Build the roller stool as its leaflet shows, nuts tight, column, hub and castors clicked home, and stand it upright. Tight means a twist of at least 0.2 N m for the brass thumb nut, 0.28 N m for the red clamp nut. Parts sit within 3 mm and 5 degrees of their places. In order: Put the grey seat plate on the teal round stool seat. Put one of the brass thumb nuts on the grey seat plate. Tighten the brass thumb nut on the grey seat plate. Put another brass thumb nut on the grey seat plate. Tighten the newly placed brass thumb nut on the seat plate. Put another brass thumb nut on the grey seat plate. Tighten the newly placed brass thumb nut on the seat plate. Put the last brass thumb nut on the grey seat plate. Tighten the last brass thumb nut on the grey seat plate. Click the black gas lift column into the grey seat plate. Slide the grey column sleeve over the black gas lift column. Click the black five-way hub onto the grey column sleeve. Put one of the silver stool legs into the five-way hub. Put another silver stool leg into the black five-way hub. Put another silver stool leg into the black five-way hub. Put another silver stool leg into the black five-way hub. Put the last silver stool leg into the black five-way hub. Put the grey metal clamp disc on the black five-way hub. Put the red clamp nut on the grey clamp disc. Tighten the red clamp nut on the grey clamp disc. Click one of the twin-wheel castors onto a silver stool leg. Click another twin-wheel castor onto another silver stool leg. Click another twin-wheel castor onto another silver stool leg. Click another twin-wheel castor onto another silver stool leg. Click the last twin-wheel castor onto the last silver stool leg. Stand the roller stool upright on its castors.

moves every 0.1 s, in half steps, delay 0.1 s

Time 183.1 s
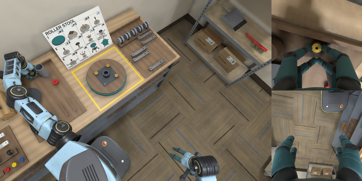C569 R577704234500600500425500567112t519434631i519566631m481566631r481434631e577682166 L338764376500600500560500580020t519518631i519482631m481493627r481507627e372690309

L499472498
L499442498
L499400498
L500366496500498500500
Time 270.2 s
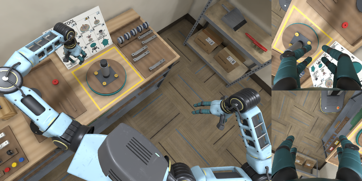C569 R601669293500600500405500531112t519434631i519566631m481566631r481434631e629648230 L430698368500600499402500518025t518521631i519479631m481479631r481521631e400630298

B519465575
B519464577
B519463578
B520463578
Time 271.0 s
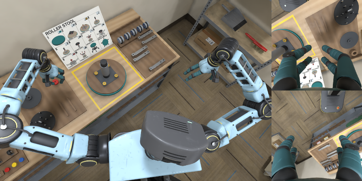C569 R596669340500600500401500488112t519434631i519566631m481566631r481434631e647648290 L409698336500600499403500475025t518521631i519479631m481479631r481521631e409630262

B513474554
B511478546
B509482537
B506487527
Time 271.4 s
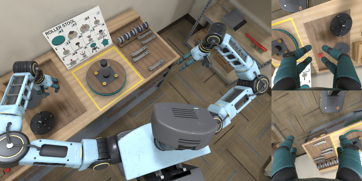C569 R589669356500600500404500473112t519434631i519566631m481566631r481434631e647648316 L405698322500600499408500460025t518521631i519479631m481479631r481521631e417630249

B504492516
hold
hold
B500500500
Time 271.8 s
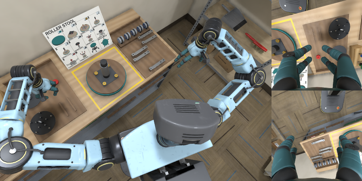C569 R586669360500600500405500469112t519434631i519566631m481566631r481434631e646648325 L404698319500600499410500456025t518521631i519479631m481479631r481521631e421630245

L491500495
L465502482503498503500
L421512458507496506500
L377534424509494507500e477566436
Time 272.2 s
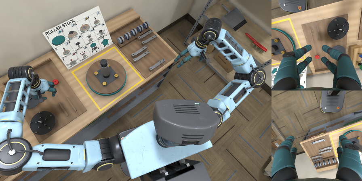C569 R586669360500600500405500469112t519434631i519566631m481566631r481434631e646648325 L400698317499600500410500456025t518521631i519479631m481479631r481521631e420631244

L354568397509496507500e472600425
L357610384504500505500e475630430
L389646393498508501500e481646452
L432662419492514497500
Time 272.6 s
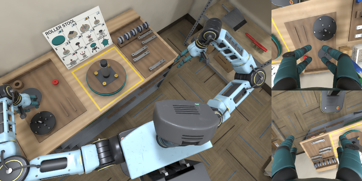C569 R586669359500600500405500469112t519434631i519566631m481566631r481434631e646648325 L374714298497600505411500455026t518521631i519479631m481479631r481521631e416652230

L473652453490520496500
L497618477490518497500e502592510
L507572491494514500500
hold
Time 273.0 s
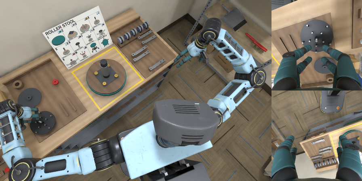C569 R586669360500600500405500469112t519434631i519566631m481566631r481434631e646647325 L371734293501600501407501463026t518521631i519479631m481479631r481521631e415667230

hold
hold
L501500497
hold
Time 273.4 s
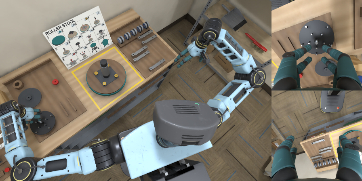C569 R586669359500600500405500469112t519434631i519566631m481566631r481434631e646648325 L371736292500600500406500465026t518521631i519479631m481479631r481521631e415669231

L501502497
L503510497
L503524497498500501500
L503544497
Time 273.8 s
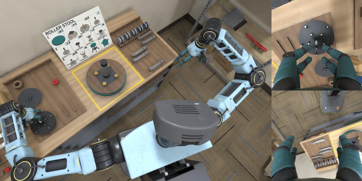C569 R586669360500600500405500469112t519434631i519566631m481566631r481434631e646648325 L371738292500600500406500465026t518521631i519479631m481479631r481521631e416670231

L504558499
L504564499
L504562499
L503554497
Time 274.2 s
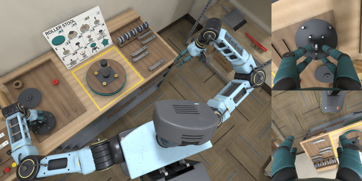C569 R586669360500600500405500469112t519434631i519566631m481566631r481434631e646648325 L372747292500600499406500465026t518521631i519479631m481479631r481521631e416675232

L503544497
L501530497
L502518499
L502508499
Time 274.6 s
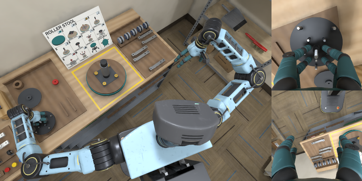C569 R586669359500600500405500469112t519434631i519566631m481566631r481434631e646648325 L372755292500600499406500465026t518521631i519479631m481479631r481521631e417681234

hold
hold
Lt500496500i500505500m500505500r500495500
hold
Lt500496500i500505500m500505500r500495500
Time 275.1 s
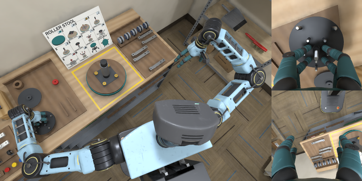C569 R586669359500600500405500469112t519434631i519566631m481566631r481434631e646648325 L372755292500600499406500465022t518519631i519481631m481481631r481519631e417681234

Lt500496500i500505500m500505500r500495500
Lt500496500i500505500m500505500r500495500
Lt500496500i500501500m500505500r500495500
Lt501500500i500503499m500501500r500499500
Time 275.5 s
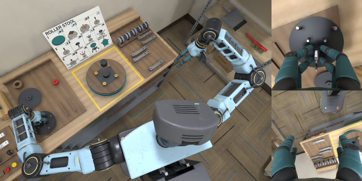C569 R586669360500600500405500469112t519434631i519566631m481566631r481434631e646648325 L372755292500600499406500465014t518515631i519484632m481486631r481514631e417681234

Lt500493497i500515494m500511495r500489495
Lt500485493i500527487m500522488r500478488
Lt500480490i500532482m500528483r500473483
Lm500526484r500474484
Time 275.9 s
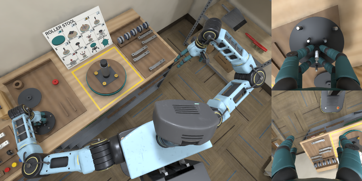C569 R586669360500600500405500469112t519434631i519566631m481566631r481434631e646648325 L372755292500600499406500465009t519513630i519487631m481491630r481509629e417681234

Lt500481490i500530482
Li500530481m500526484r500474484
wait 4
L504496499
hold
hold
L508476503500504500500
L518456512500510500500
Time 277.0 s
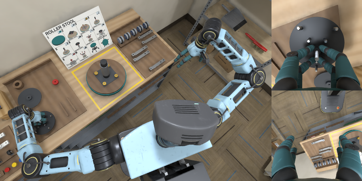C569 R586669360500600500405500469112t519434631i519566631m481566631r481434631e646648325 L372755292500600499406500465009t519513630i519488631m481491630r481509629e417680234

L547436537500528500500
L579428559500546500500
L604424579500562500500
L615424590500570500500
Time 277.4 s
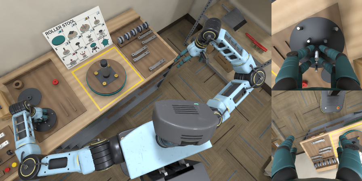C569 R586669359500600500405500469112t519434631i519566631m481566631r481434631e646648325 L378747297500600500402500478009t519513630i519488631m481491630r481509629e416677233

L621426594500572500500
L622428596500574500500
L622428596500574500500
L623428598499574498500
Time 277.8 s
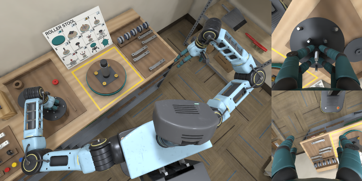C569 R586669360500600500405500469112t519434631i519566631m481566631r481434631e646648325 L399734315499600499403499524008t519512629i519488631m481491630r481508629e417683242

L623426598499574498500e517522603
L623426598502574499500e514494606
L622426596502576499500e512468607
L621428594502574499500e516448610
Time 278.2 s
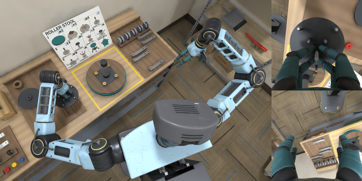C569 R586669360500600500405500469112t519434631i519566631m481566631r481434631e646648325 L419723332499600499422500562008t519512629i519488631m481491630r481508629e419683260

L621428594500574500500e525442613
L621428594500574500500e536434613
L621428594502574499500e547428613
L621428594502574499500e561428611
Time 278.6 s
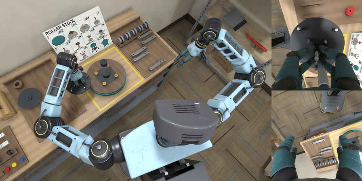C569 R586669360500600500405500469112t519434631i519566631m481566631r481434631e646648325 L440711349499600499456501590008t519512629i519488630m481491629r481508629e424673279

L620428592502574499500e575428608
Re497500503 L618428593502572499500e591426604
Re497502503 L616432592502572499500e605432596
L609440586502566499500
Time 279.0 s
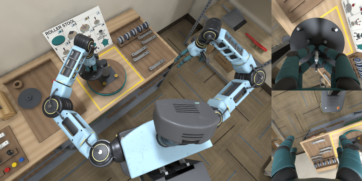C569 R586669360500600500405500469112t519434631i519566631m481566631r481434631e646648325 L457701363499600499492501600007t519512629i519488630m481491629r481508629e434664293

L580468561502548499500
L548494535504528499500
L520508512504512499500
hold
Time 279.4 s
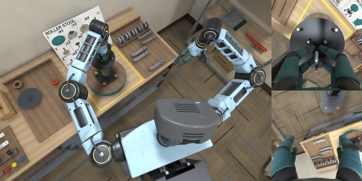C569 R587669360500600500405500469112t519434631i519566631m481566631r481434631e646648325 L472695375499600499523501597007t519512629i519488630m481491629r481508629e449657304

hold
hold
hold
hold
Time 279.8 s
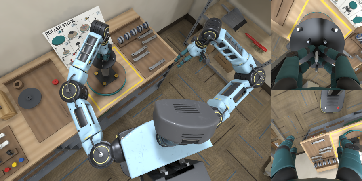C569 R586669360500600500405500469112t519434631i519566631m481566631r481434631e646648325 L472696376500600500525500597007t519512629i519488630m481491629r481508629e449657304

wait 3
Lt499482491i501530481m501525484r501474484
L499498496
L496500495
Li501530481m501525484r501474484
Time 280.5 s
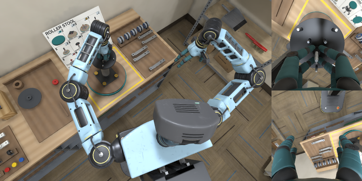C569 R586669360500600500405500469112t519434631i519566631m481566631r481434631e646648325 L472696376500600500525500597007t518512629i519488630m481491629r481508629e449658304

Li501530481m501525484r501475484
Li501530481m501525484r501475484
Li501530481m501525484r501475484
Li501530481m501525484r501475484
Li501530481m501525484r501475484
L499498496i501530481m501525484r501475484
L496500495498500501500i501530481m501525484r501475484
L496504495i501530481m501525484r501475484
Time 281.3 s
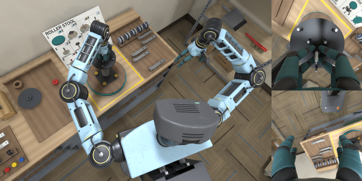C569 R586669360500600500405500469112t519434631i519566631m481566631r481434631e646648325 L472696376500600500525500597007t518512629i519488630m481491629r481508629e449658304

L494506496496500500500i501530481m501525484r501475484
Li501530481m501525484r501475484
Li501530481m501525484r501475484
L499502496i501530481m501525484r501475484
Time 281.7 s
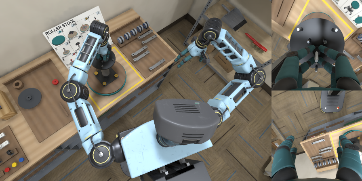C569 R586669360500600500405500469112t519434631i519566631m481566631r481434631e646648325 L471698376500600498525502597007t518512629i519488630m481491629r481508629e450658305

L498506494i501530481m501525484r501475484
L498510494i501530481m501525484r501475484
L499512496i501530481m501525484r501475484
L499512496i501530481m501525484r501475484
